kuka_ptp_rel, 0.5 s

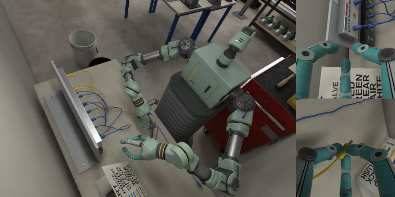R joints 50 32 -57 113 116 -81 45, 395 19 122, -18 75 -63, 77 51 39, 10, tips 0 -14 146, 8 5 144, -13 8 147. L joints 68 39 -50 104 93 -68 90, 614 76 295, 52 -69 -50, -85 -41 -32, 26, tips 0 21 147, 18 -10 146, -18 -11 147. Torso joints 361. Base. Camera 787 238 1018, -44 -35 -83, -81 55 20

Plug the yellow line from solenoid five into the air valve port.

R: PTP_REL {A1 -3.20, A2 14.10, A3 6.33, A4 9.36, A5 -9.22, A6 8.68, A7 13.45}
R: GRIP(0.0)
R: SET_middle({middle_x 0.9, middle_y 0.2, middle_z -0.1})
L: PTP_REL {A1 -0.01, A2 -0.04, A3 -0.01, A4 -0.09, A5 0.01, A6 0.01, A7 -0.07}
L: GRIP(26.7)
